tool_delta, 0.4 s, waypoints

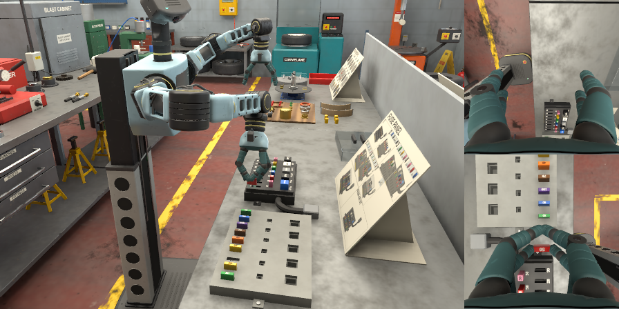R 52 493 955, -8 90 -43, -98 0 19, 0, tips 19 -4 129, 19 6 131, -19 19 130, -19 -19 130. L 116 345 1553, 0 100 0, 98 0 -19, 112, tips 19 66 131, 19 -66 131, -19 -66 131, -19 66 131. Base. Camera 1473, 0 40 92, 100 1 0

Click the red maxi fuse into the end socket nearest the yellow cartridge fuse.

R397498451500499500500t500525483i500462468m500460474r500540475 L500500500500500500500 B500500500
